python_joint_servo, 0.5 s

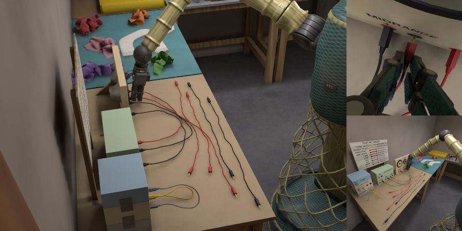R joints 142 54 -5 91 -61 -36 27, 690 -716 43, 18 -9 -98, -41 -91 1, 13. Torso joints 622. Base. Camera 1555 804 1193, -47 -66 -59, -80 60 -3
arm.servo_j([2.473, 0.951, -0.089, 1.589, -1.059, -0.637, 0.473])
arm.gripper.move(0.013)
torso.move(0.622)
base.move(0.000, 0.000, 0.000)

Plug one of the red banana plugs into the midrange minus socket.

arm.servo_j([2.462, 0.942, -0.090, 1.581, -1.077, -0.592, 0.491])
arm.gripper.move(0.000)
